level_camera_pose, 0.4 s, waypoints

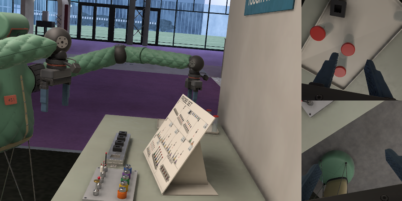R -292 280 1266, 0 100 0, -34 0 -94, 110. L 254 387 2096, -1 100 0, 37 0 -93, 46. Base. Camera 1375, 1 19 98, 100 -8 0
R427570566500600500466500406110 L564597774499600500537500407046 B500500500

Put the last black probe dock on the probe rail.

R427570567500600500466500406110 L575607792500600500541500409046 B500500501
